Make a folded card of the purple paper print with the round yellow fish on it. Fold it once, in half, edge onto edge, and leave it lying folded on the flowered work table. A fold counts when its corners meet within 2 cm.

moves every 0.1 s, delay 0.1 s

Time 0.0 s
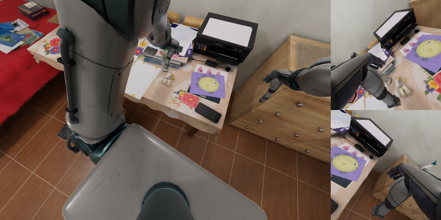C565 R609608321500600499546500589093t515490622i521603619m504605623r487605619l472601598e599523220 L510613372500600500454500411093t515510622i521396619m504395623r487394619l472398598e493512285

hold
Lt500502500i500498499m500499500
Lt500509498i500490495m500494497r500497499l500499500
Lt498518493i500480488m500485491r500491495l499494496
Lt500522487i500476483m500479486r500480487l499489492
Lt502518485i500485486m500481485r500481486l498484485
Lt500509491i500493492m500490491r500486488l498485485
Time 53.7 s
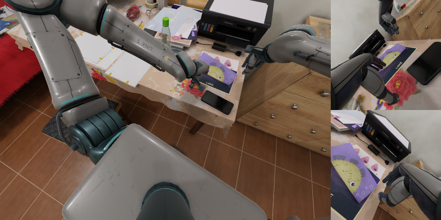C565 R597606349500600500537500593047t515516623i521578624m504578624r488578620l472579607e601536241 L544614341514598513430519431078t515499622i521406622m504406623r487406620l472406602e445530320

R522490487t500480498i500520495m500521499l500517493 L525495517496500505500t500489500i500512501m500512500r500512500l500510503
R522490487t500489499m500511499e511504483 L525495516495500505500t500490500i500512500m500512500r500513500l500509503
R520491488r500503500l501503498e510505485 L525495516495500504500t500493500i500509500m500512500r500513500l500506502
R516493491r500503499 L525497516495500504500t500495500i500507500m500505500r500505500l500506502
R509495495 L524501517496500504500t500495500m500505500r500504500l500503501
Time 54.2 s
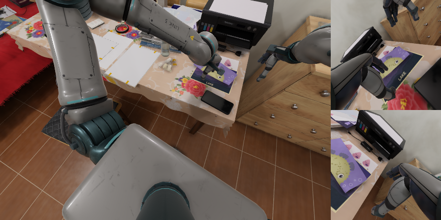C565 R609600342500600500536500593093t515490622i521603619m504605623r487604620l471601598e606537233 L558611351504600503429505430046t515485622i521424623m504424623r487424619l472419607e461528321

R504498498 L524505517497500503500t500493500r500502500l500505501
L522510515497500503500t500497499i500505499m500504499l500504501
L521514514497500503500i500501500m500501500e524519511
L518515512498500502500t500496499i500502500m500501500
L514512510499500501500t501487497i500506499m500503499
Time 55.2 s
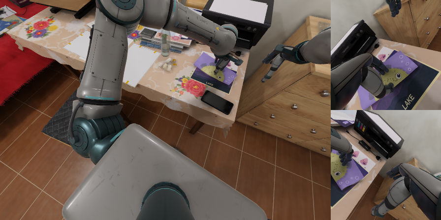C565 R610600342500600500537500593093t515490622i521603619m504605623r487606619l471602598e607537232 L572619360496600496429495430036t515478622i521428623m504427623r487426619l472424608e477538327

L499502500501499499500t500503500i500496500m500497500r500497500l500497499
L497505499502499497500t500503500
L497509497502499497500
L498512498
L500512499
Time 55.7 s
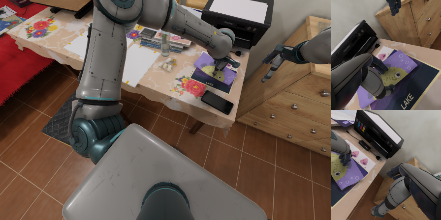C565 R610600342500600500537500593093t515490622i521603619m504605623r487606619l471602598e607537232 L571622360500600499430499429042t515481622i521423623m504424623r487423619l472421607e477537326

L500512500
L500510501
L500507500
L500505500
L500504500
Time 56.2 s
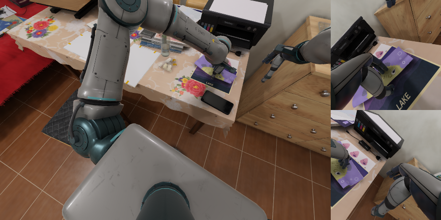C565 R610600342500600500537500593093t515490622i521603619m504605623r487606619l471602598e607537232 L571627360500600499430499429043t515481622i521423623m504424623r487423619l472421607e479538326

L499505500
Lm501499501
hold
hold
hold
L499504498502500499500t500488500i500512500m500511501r500512500l501512501
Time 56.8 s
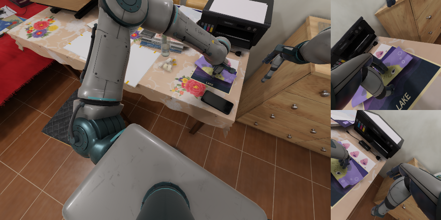C565 R610600342500600500537500593093t515490622i521603619m504605623r487606619l471602598e607537233 L571627360500600499430500429043t515481622i521423623m504424622r487423619l472421607e479538326

L498505497503500497500
L497505497t500491500i500511500m500511500r500510500l501510500
L498506499t501490497i500504499m500502498r500505500l500505500
L498506500t503478493i500510498m500505498r500505500l500505500
L498505499t504469487i499515495m500508496
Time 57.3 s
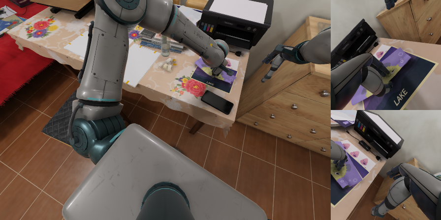C565 R610600342500600500537500593093t515490622i521603619m504605623r487606619l471602598e607537232 L570627359503600502430504429009t516462619i521439622m504437622r487438619l473436608e478536325

L498504498i499515495m500508498
L497504497t502486494i500512497r500503500l500503500
L497505497t501494498i500510497m500504499e498502502
L498503498t501497500i500508498m500504500r500503500l500503500
Lt500500502i500507498r500504500l500504500
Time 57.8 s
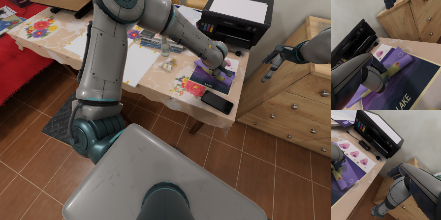C565 R610600342500600500537500593093t515490622i521603619m504605623r487606619l471602598e607537232 L570627358503600503430504429000t516454616i521441622m504440622r487442620l472441608e477536325

L498503499t500503503i500505499m500503500
Lt500504503i500504499r500503500
Lt499504502i500502499l500501500
Lt499504502m500501501r500502500l500502500
Lr500502500
Lt500502501
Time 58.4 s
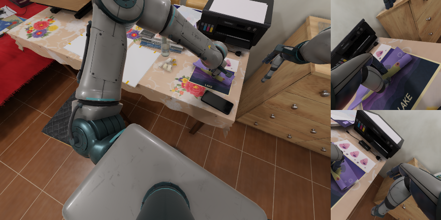C565 R610600342500600500537500593093t515490622i521603619m504605623r487606619l471602598e607537232 L569627358503600503430504429002t515460620i521444621m504443622r487447620l472445607e477536325

Lr500502500l500501500
Lt500502501i500499500r500501500
L499503499t499513504i500488502m500488503r499488503l497489501
L498502498t499530505i500469502m500467504r499466504l497469499
L497501498t499545502i500459498m500454501r499454500l500459493
L497502498t501544499m500462498r501462497l502468491
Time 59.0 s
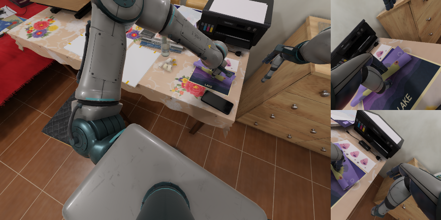C565 R610600342500600500537500593093t515490622i521603619m504605623r487606619l471602598e607537233 L569626357503600503430504429050t515479625i521415623m504414626r486416624l469417606e477535325

L497503497t501537495i500482496m500477496l502485494
L497501498t503527492m500493498r501491497l501493496
L498498498t501517493m500499500r501497499l501496498
L498495498t500501499
L499491498t499491503m500501500
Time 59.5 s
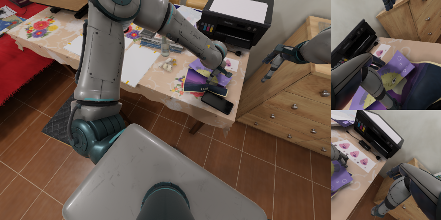C565 R610600342500600500537500593093t515490622i521603619m504605623r487606619l471602598e607537232 L568625356503600502430504429093t516521618i521397619m504394623r488394619l472399598e475534324

L499486499t499489504
L499479500
L498473501e488493497
L495467502e483493497
L491465504e480492496
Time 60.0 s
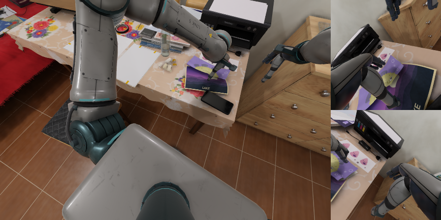C565 R610600342500600500537500593093t515490622i521603619m504605623r487606619l471602598e606537232 L566613356503600502430504429093t515510622i521397619m504395623r488394620l472398598e470530322

L484468508e475494497
L479471510e472496499
L481478510e476498499
L486485507e484500499
L493493504
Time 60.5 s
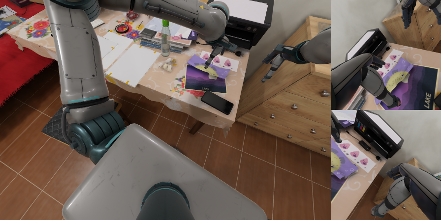C565 R610600342500600500537500593093t515490622i521603619m504605623r487606619l471602598e607537232 L557599360503600502430504429093t515510622i521397619m504395623r488394620l472398598e457528321

L498497501
hold
hold
R492503504t500506500i500495502m500493501r500493501l500496502 L489496503
R483506509500501500500t500512500i500489503m500487500r500487500l501492504 L478492507
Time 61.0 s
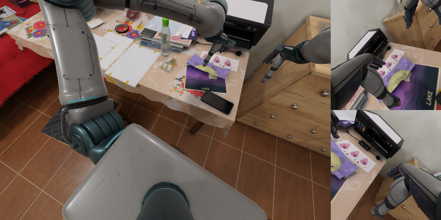C565 R609600342500600500537500593093t515492622i521602619m504604623r487604619l471601599e606537233 L555598361503600502430504429093t515510622i521397619m504395623r488394620l472398598e454528321

R477507512500502500500i500489503m500488500r500488500 L469488509
R474507514t500510499i500490502m500489499r500489500l500495503e489496517 L466486510e466507498
R474509514500502500500t500511500i500490501m500488500r500488500l500494503e489497518 L465486510e465510498
R475509513t500511500i500487501m500488500r500488500l500493503e487497518 L468487509e468511496
R475509513500502500500t500508500i500486500m500488500r500489500l500490503e486498518 L473489508
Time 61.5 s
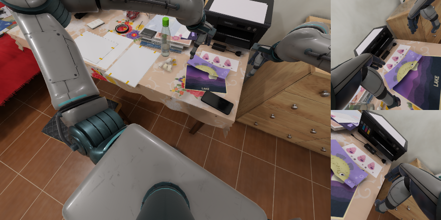C565 R595605350500600500540500592055t515511622i521581623m504581623r487581620l472588605e600535242 L536590366503600502430504429093t515510622i521397619m504395623r488394620l472398598e437532319

R475509513t500506500i500488500m500488500r500488500l500489503 L480492506
R475511513500501500500t500505500i500490500m500489500r500490500l501490502 L490496503
R477515513501501500500t500506500i500495500m500495500r500494500l501491502
R480519512t499507500i500497500m500497500r500497500l500496501
R484521509t499508500l500495500e491507516
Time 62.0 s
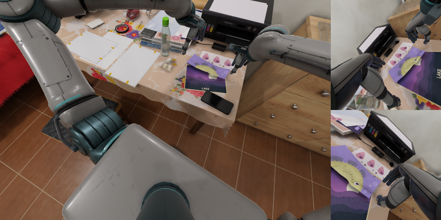C565 R583612356500600500542500591035t515520622i521570623m504570623r487570620l472575608e592535252 L532588367503600502430504429093t515510622i521397619m504395623r488394620l472398598e432534318

R487518507t500501499i500497500m500498500e494508513 L500500500
R491513505500500500500t501510497i500492499m500496499l500497500
R496507503t500505499i500498500m500499500
Rt501511498i500496499m500498499
Rt500498501i500504500m500502500
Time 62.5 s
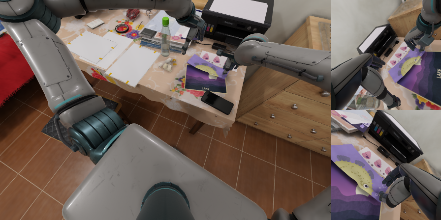C565 R579618358500600500542500591021t515530620i521565623m504567622r487569620l472571608e589537257 L532588367503600502430504429093t515510622i521397619m504395623r488394620l472398598e432534318

Ri500504500
R500500500t499493502i500506501m500504501r500502500l500502500
R500505500
R500509500i500502500
R500511500
